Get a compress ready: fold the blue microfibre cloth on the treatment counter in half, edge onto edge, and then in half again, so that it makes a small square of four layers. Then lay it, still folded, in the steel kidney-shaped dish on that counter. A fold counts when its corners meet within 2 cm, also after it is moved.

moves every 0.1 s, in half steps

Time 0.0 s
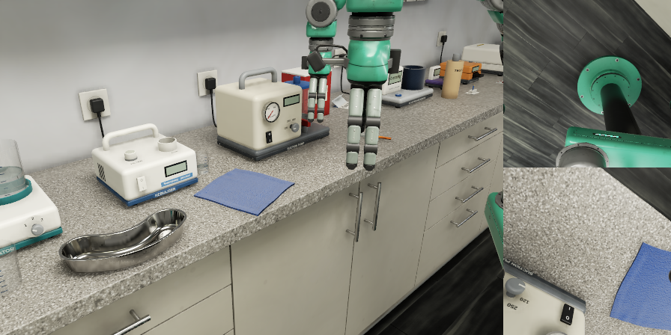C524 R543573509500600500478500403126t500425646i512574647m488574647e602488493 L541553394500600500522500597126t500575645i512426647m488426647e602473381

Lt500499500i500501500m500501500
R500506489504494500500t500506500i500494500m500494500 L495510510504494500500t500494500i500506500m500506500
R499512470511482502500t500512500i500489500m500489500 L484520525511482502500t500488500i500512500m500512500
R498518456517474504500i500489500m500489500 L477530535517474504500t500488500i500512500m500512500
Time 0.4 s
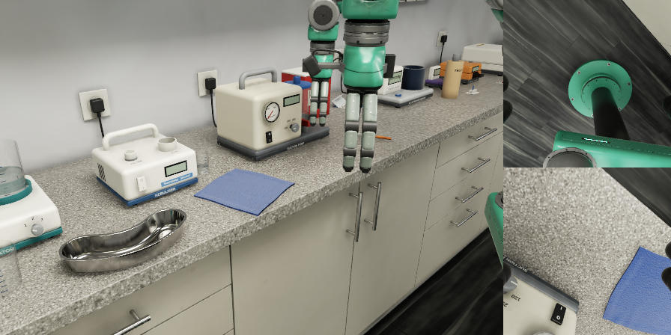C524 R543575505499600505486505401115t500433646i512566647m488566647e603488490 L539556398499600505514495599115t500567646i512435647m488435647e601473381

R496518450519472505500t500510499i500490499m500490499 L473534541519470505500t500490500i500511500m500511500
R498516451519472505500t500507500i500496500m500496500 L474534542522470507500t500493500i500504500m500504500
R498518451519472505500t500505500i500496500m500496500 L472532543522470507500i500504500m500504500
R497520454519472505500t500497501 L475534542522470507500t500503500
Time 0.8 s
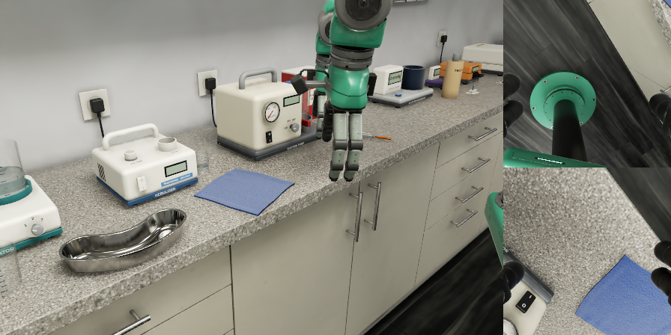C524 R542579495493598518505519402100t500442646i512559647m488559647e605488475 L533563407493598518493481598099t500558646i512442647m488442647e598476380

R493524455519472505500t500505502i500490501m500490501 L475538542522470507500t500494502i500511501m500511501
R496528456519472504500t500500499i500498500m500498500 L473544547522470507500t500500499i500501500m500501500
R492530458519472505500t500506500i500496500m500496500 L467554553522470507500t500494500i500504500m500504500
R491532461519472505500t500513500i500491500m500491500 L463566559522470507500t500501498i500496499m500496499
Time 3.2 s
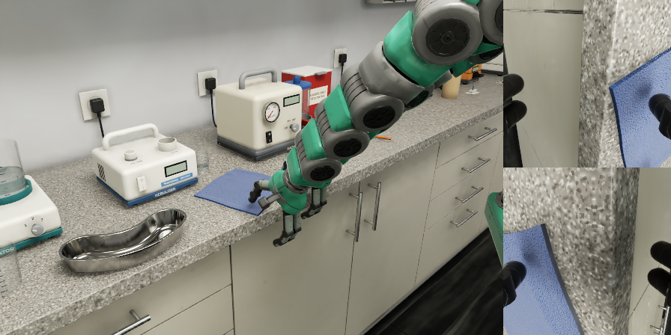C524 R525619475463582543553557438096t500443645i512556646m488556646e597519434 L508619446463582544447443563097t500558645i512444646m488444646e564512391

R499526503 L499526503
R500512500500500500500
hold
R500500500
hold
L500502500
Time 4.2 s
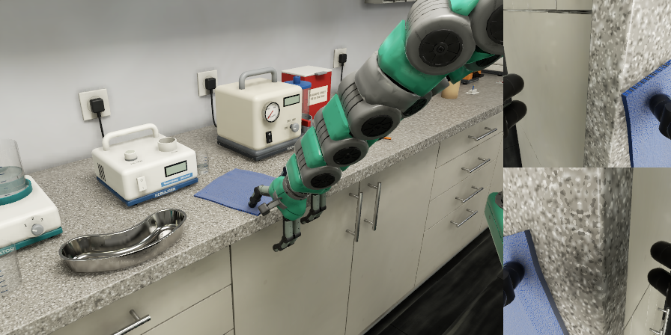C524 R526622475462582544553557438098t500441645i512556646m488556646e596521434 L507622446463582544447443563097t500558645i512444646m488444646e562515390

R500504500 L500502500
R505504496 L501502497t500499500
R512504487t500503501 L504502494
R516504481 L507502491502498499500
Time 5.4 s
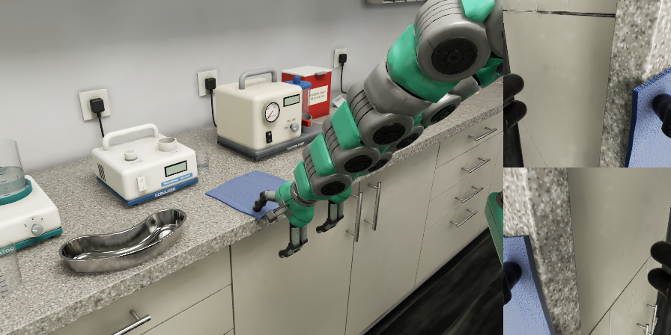C524 R534623465462581544553558438100t500440645i512556646m488556646e605521424 L511623442462581544447442562099t500560645i512444646m488444646e564515384

R520504479 L507502491t500494501
R516504485t500511501 L503504492t500493501
hold
R501504497t500511501 Lt500492500
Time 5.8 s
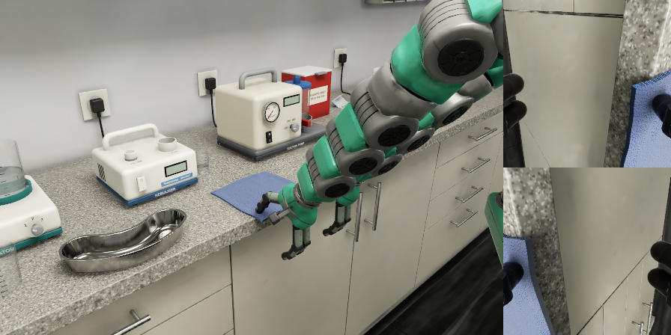C524 R537622462462581544553558438098t500441645i512556646m488556646e608521422 L512623440462581544447442562099t500560645i512444646m488444646e564515382

hold
Lt500491501
hold
Rt500510501
Rt500510502 Lt500491501
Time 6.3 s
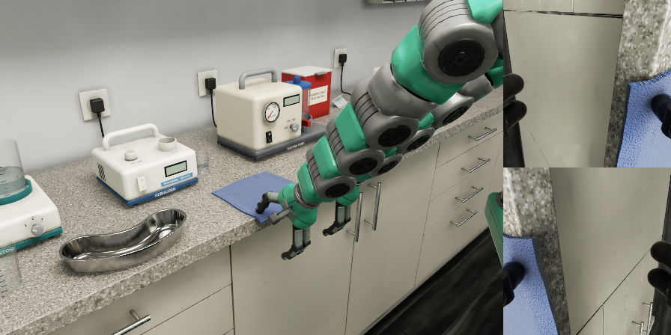C524 R537622462462581544553558438097t500442645i512556646m488556646e608521422 L512623440462581544447442562098t500559645i512444646m488444646e564515382

R500500500 L498498501
R500492500499502496500t500510502 L498488501497500497500
R501492502 L498488501t500492501
R501496502
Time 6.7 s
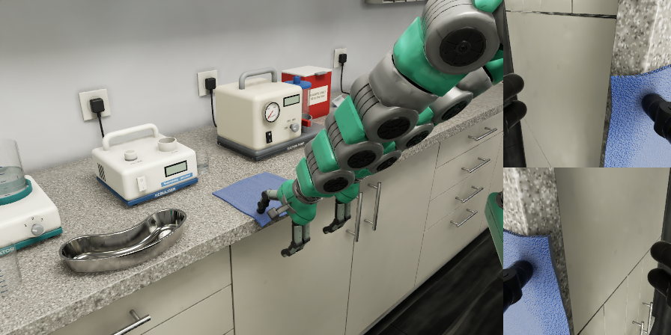C524 R537621462463582544553557437090t500449647i512556646m488556646e608520423 L512621440463582543447443562091t500551646i512444646m488444646e565513384

Rt500503500 Lt500501500
Rt500501500 Lt500503500
Ri500499500m500499500 Lt500502500i500501500m500501500
Rt500502499i500494500m500494500 L501498502t500497500i500505500m500505500
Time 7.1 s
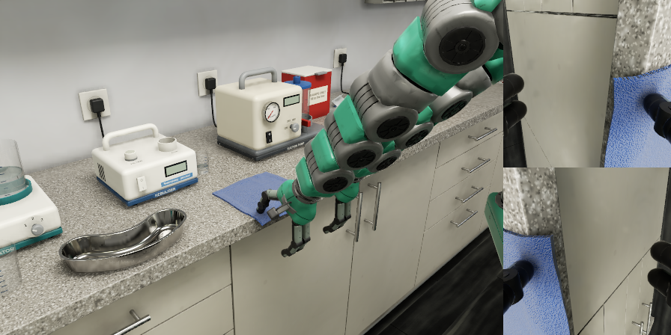C524 R537621462463582544553557437090t500449647i512556646m488556646e608519423 L512621440463582543447443563092t500553646i512444646m488444646e565513384

R499500503t500501499 L499498503t500497499
R498498505i500494500m500494500 L497496503i500506500m500506500
R496496506i500494500m500494500 L497496503t500499500i500506500m500506500
R496496506i500494500m500494500 L498496505i500506500m500506500
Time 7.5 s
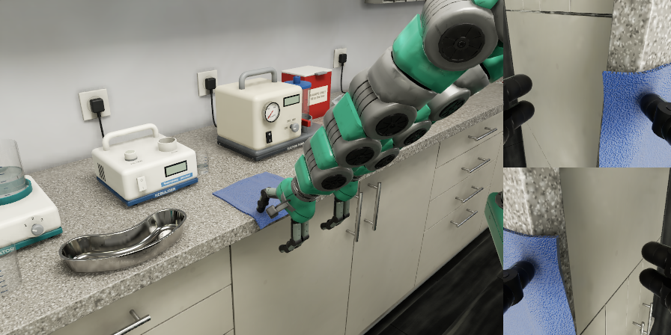C524 R537620463464582544553557437082t500450646i512549646m488549646e607519424 L511620441463582543447443563082t500550645i512451646m488451646e566512385

R496496506t500501499i500494500m500494500 L498496505t500499500i500506500m500506500
R494496507t500502499i500494500m500494500 L496494506t500498500i500505500m500505500
R494494507t500503500i500495500m500495500 L496494506t500497500i500505500m500505500
R495494508t500504500i500495500m500495500 L496494506t500496500i500505500m500505500
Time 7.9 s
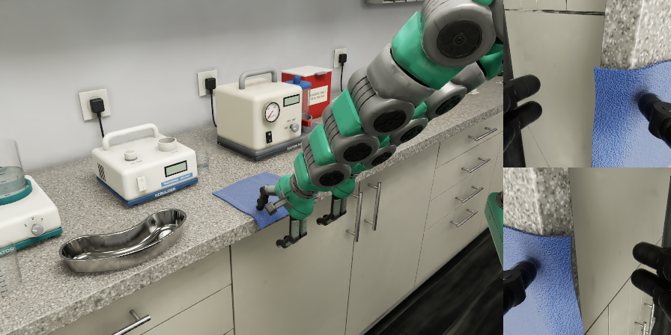C524 R536619464464582544553557437073t500452645i512542646m488542646e606518425 L511619442463582543447443563074t500548646i512457646m488457646e566512387

R495494508t500504500i500495500m500495500 L496494506t500496500i500505500m500505500
R495494508t500504500i500495500m500495500 L494494507t500496500i500505500m500505500
R495494508t500505500i500495500m500495500 L494494507t500496500i500505500m500505500
R495494508t500505500i500495500m500495500 L496494506t500495500i500505500m500505500
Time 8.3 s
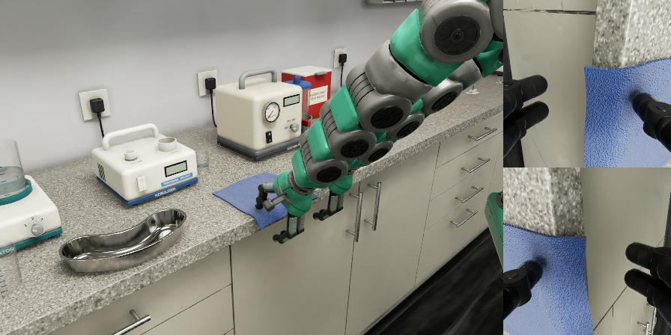C524 R535618466464582544553557437062t500457645i512537646m488537646e605517427 L510618444463582543447443563064t500544646i512462646m488462646e566511389

R497496508t500505500i500495500m500495500 L496494506t500495500i500505500m500505500
R497496508t500505500i500495500m500495500 L496494506t500495500i500505500m500505500
R496496506t500505500i500495500m500495500 L498494505t500495500i500505500m500505500
R496496506498498501500t500505500i500495500m500495500 L498494505t500495500i500505500m500505500
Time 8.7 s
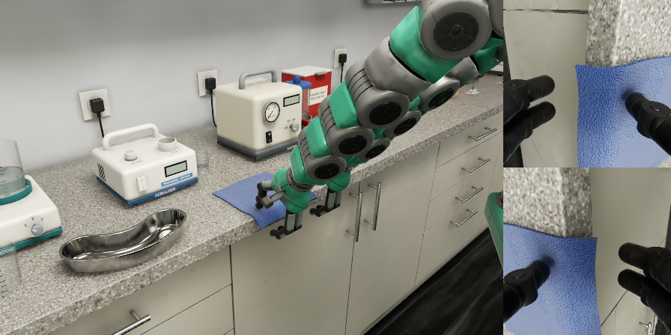C524 R534617467464582544553557437051t500463645i512531646m488531646e605517428 L509617445463582543447443563053t500538646i512468646m488468646e566510390

R496496506t500505500i500495500m500495500 L497496503t500495500i500505500m500505500
R496496506500500500500t500505500i500495500m500495500 L497496503t500495500i500505500m500505500
R497496503t500505500i500495500m500495500 L497496503t500495500i500505500m500505500
R499498503t500505500i500495500m500495500 L500496504t500495500i500505500m500505500
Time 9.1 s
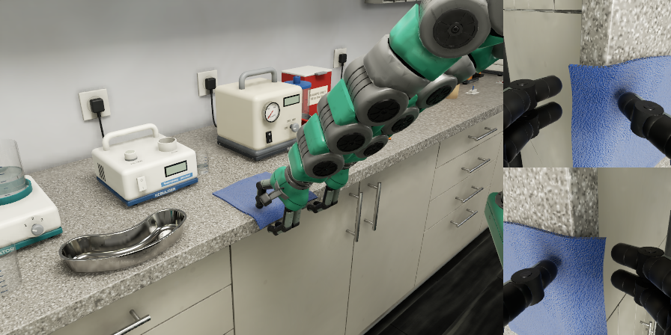C524 R533616468463582543553557437040t500469645i512526646m488526646e604516430 L508616445463582543447443563042t500532646i512473646m488473646e566510391

R499498503t500505500i500495500m500495500 L500498504t500495500i500505500m500505500
R499498503t500505500i500495500m500495500 Lt500495500i500505500m500505500
R499498503t500505500i500495500m500495500 L497500503t500495500i500505500m500505500
Rt500504500i500496500m500496500 L497498503t500495500i500505500m500505500
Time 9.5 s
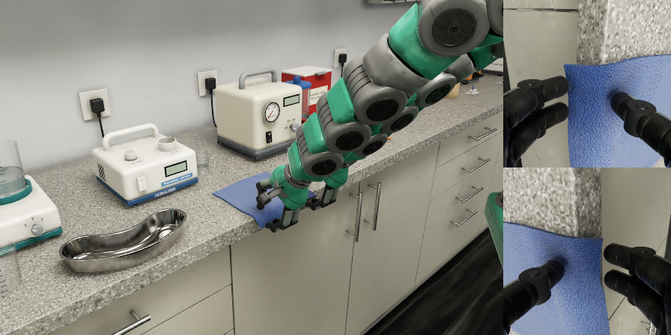C524 R533616469463582543553557437030t500474645i512521646m488521646e604515430 L508615446463582543447443563032t500527646i512478646m488478646e566510392

R498500501t500504500i500496500m500496500 L495498504t500495500i500505500m500505500
R498498501t500504500i500495500m500495500 L495498504t500495500i500505500m500505500
Rt500504500 L496498506t500495500i500505500m500505500
R500498500t500504500i500495500m500495500 L498498505t500495500i500505500m500505500
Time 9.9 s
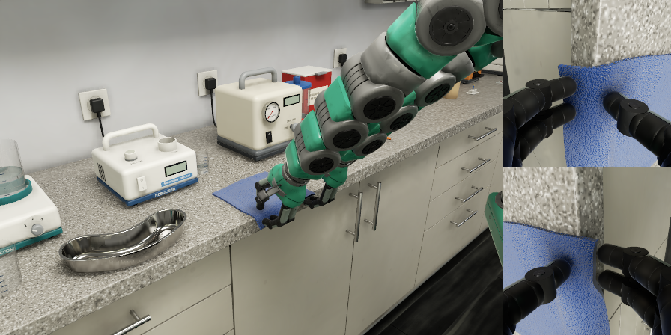C524 R532615469463582543553557437019t500479645i512515646m488516646e604515431 L507615447463582543447443563019t500520646i512485646m488485646e566509393

R500498500t500504500i500495500m500495500 L499498503t500495500i500505500m500505500
R500496500t500504500i500495500m500495500 L500498500t500495500i500505500m500505500
Rt500504500i500495500m500495500 L499496498t500495500i500505500m500505500
R500498500t500504500i500495500m500495500 Lt500495500i500505500m500505500
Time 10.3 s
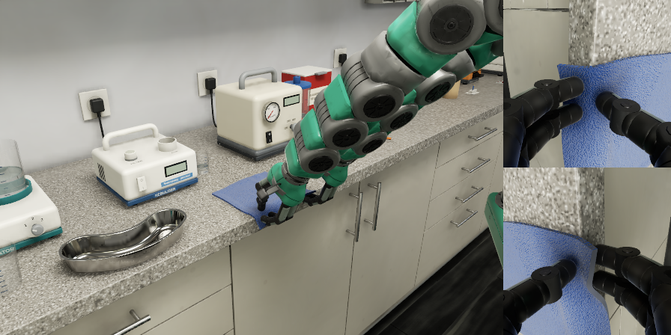C524 R533615469463582543553557437009t500484645i512510647m488510647e604515431 L507614447463582543447443563007t500514646i512490647m488490647e566509393

R502498499t500504500i500495500m500495500 L500498500t500495500i500505500m500505500
Rt500504500i500495500m500495500 Lt500495500i500505500m500505500
R500498500t500504500i500495500m500495500 Lt500495500i500505500m500505500
Rt500504500i500495500m500495500 Lt500495500i500505500m500505500
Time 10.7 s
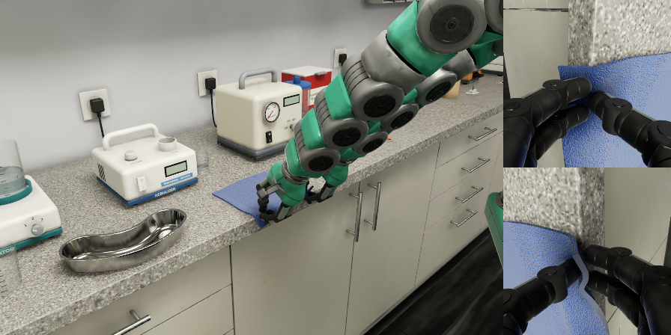C524 R533614469463582543553557437000t500488645i512505647m488505647e605515431 L507614447463582543447443563000t500509646i512495647m488495647e566509393

Rt500505500i500495500m500495500 Lt500495500i500505500m500505500
Rt500505500 Lt500495500
Rt500504499i500496499m500495499 Lt500494500
Rt500511495i500490495m500490495 Lt500493497i500506497m500506497
Rt500520490i500483492m500483492 Lt500484491i500514493m500513493
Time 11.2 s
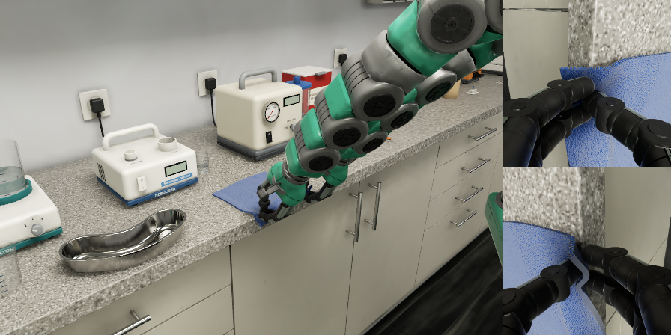C524 R533614469463582543553557437000t500489646i512503648m488504648e605515431 L507614447463582543447443563000t500505646i512498647m488498647e567509393

Rt500526485i500479488m500479488 L500500500t500477485i500520489m500519489
Rt500525486 Lt500477486i500520489m500519490
Lt500479487
hold
L500498500t500482489i500515491m500514492
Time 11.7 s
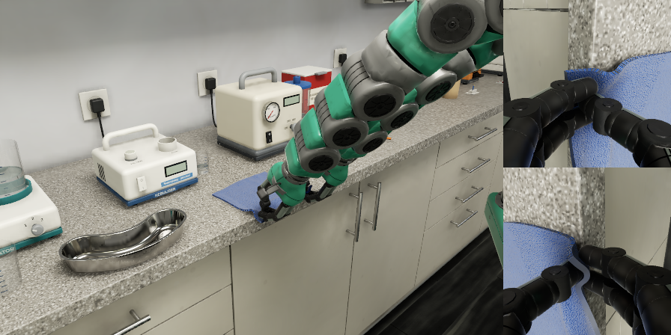C524 R533614469463582543553557437000t500490646i512502647m488503647e605515431 L507614447463582543447443563000t500502644i512500646m488501646e567509393

L501492497t500499496i500499497m500498497
L500486496503500501500t500517501i500479501m500477502
L502486495t500530501i500465501m500464501
L504488494t500528503i500469502m500469502
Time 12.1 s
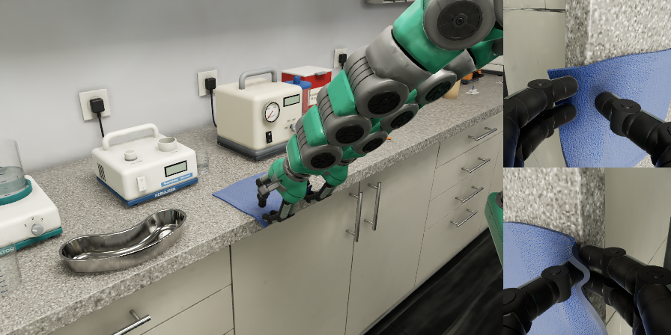C524 R533614469463582543553557437000t500490646i512502647m488503647e605515431 L508611447463582544447442562026t500521645i512478647m488478647e568508392

L506492493t500521501i500480500m500480500
L508494493m500492499
L508496493
L506496493
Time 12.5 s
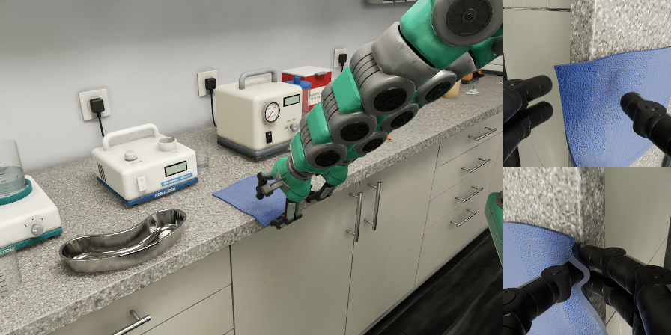C524 R533614469463582543553557437000t500490646i512502647m488503647e605515431 L509610445463582544447442562053t500535646i512465647m488465647e570506390

L503498492t500501500
L502500495
L501504497
L501506497
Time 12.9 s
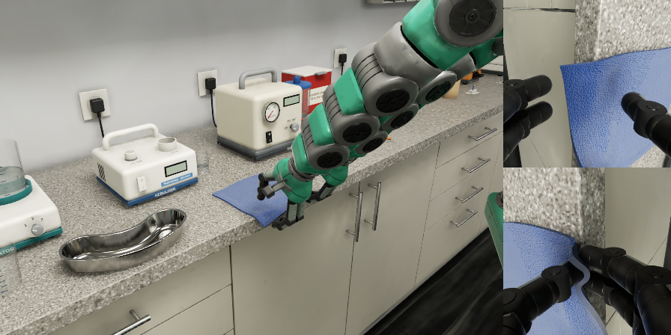C524 R533614469463582543553557437000t500490646i512502647m488503647e605515431 L510611444463582544447442562054t500536646i512465647m488465646e570506389

L501510497
L500514500
L499516503
L499516503
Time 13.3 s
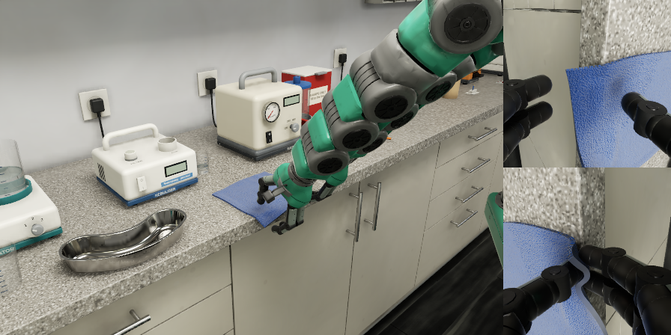C524 R533614469463582543553557437000t500490646i512502647m488503647e605515431 L510613444463582544447442562054t500536646i512465647m488465646e568508389

L499514503
L499512503
L499508503
hold
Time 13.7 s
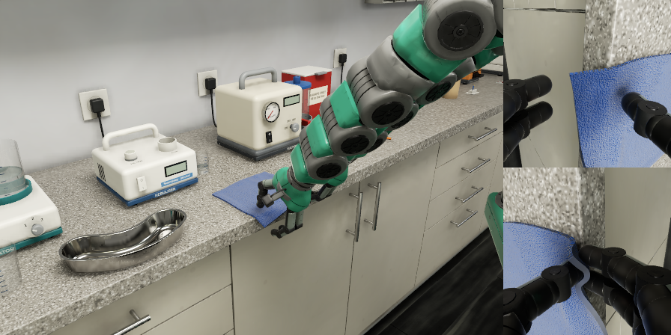C524 R533614469463582543553557437000t500490646i512502647m488503647e605515431 L509616445463582544447442562054t500536646i512465647m488465646e567510389

L500502500
hold
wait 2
L496506506t500495500i500505500m500504500
L491510510498502501500m500505500
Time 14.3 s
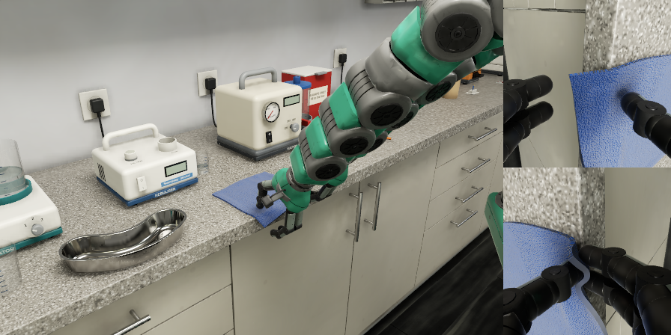C524 R533614469463582543553557437000t500490646i512502647m488503647e605515431 L509617445463582544447442562050t500534646i512467647m488466647e566510389

L488510513t500495500i500505500
L488504513t500494500i500506500m500505500
L490500513t500494500i500506500m500505500
L493496509t500494500i500506500m500505500
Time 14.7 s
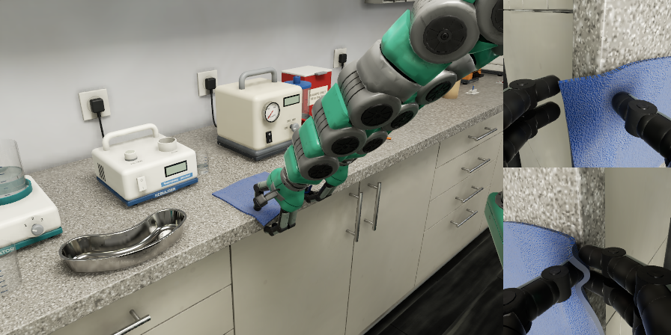C524 R533614469463582543553557437000t500490646i512502647m488503647e605515431 L506617448463582544448443563037t500527646i512473647m488472647e564512392

L498496505t500494500i500506500m500505500
L501496502t500494500i500506500m500505500
L502494499t500494500i500506500m500505500
L503494497t500494500i500506500m500505500
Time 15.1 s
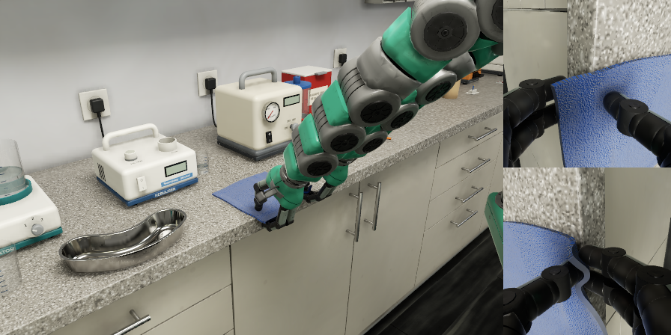C524 R533614469463582543553557437000t500490646i512502647m488503647e605515431 L506616448463582544448443563025t500520646i512480647m488477647e565511393

L504494494t500494500i500506500m500505500
L504494494t500494500i500506500m500505500
L503492497t500494500i500506500m500505500
L503494497t500494500i500506500m500505500
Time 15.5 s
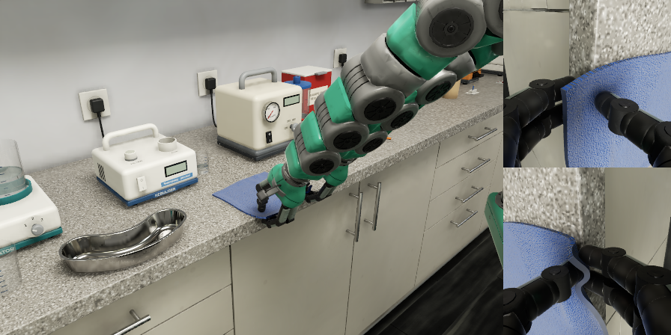C524 R533614469463582543553557437000t500490646i512502647m488503647e605515431 L507615447463582544448443563012t500513646i512487647m488483647e566510392

L503496497t500494500i500506500m500505500
L503498497t500494500i500506500m500505500
L503498497t500494500i500506500m500505500
L503498497t500494499i500506499m500505500
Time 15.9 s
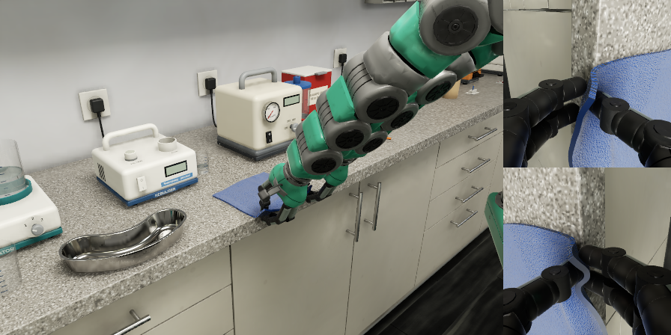C524 R533614469463582543553557437000t500490646i512502647m488503647e605515431 L508614447463582544448443563001t500508646i512492647m488488647e567509392

L503498497t500494499i500507499m500505500
Lt500494499i500508499m500505500
Lt500498499i500503499m500506500
Lm500507499
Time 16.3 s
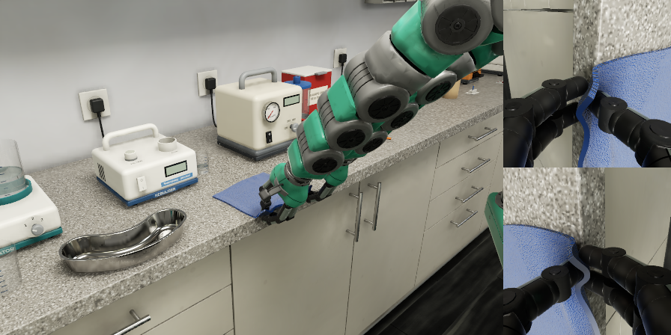C524 R533614469463582543553557437000t500490646i512502647m488503647e605515431 L508614446463582544448443563000t500508647i512493649m488491648e567509391

Lm500508499
Lt500496498i500504498m500506498
Lt500487495i500511496m500509496
Lt500479489i500517492m500515492
Lt500473484i500521489m500520489
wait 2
R495476504497500497500 L492478507496498495500
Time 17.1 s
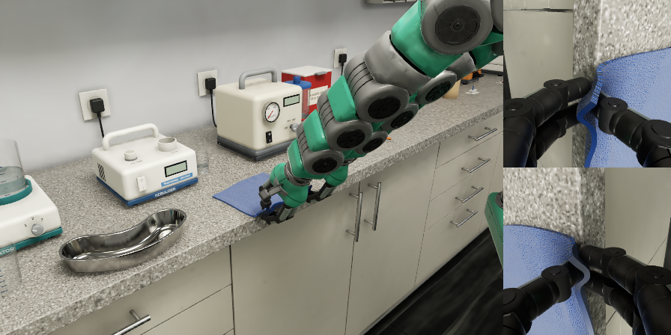C524 R533614469463582543553557437000t500490646i512502647m488503647e605515431 L508614446463582544448443563000t500507646i512495647m488494647e567509391

R489452511493500494500 L482454515493498492500
R481438522490500491500 L476440526490498491500
R473438530487500490500 L468438534487500490500
R464444540486500491500 L463448544487500488500
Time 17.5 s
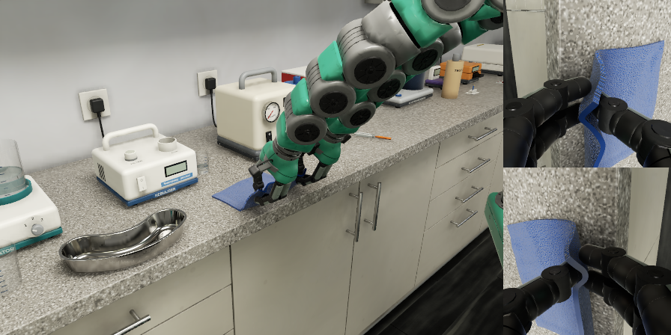C524 R529603473468587537557549434000t500490646i512502647m488503647e602505444 L504603451468587537443451566000t500507646i512495647m488494647e571502407

R460456547487500488500 L457456551486500486500
R462466545487500490500 L460468547487500488500
R469478538490500491500i500481490 L469478536490500491500
R483488522 L482486520
